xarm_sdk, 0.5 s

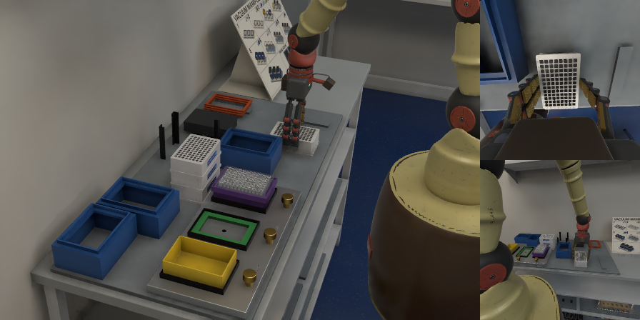R 387 -357 915, 0 0 -100, -25 -97 0, 86. Base. Camera 443 1133 1752, 5 -84 -53, -100 -8 3
arm.set_servo_cartesian([387.4, -356.8, 914.7, 179.8, 0.1, -14.2])
arm.set_gripper_position(552)
base.move(0.0, 0.0, 0.0)

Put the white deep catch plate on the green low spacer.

arm.set_servo_cartesian([387.3, -356.7, 914.8, 180.0, -0.1, -14.2])
arm.set_gripper_position(477)
base.move(0.0, 0.1, 0.0)
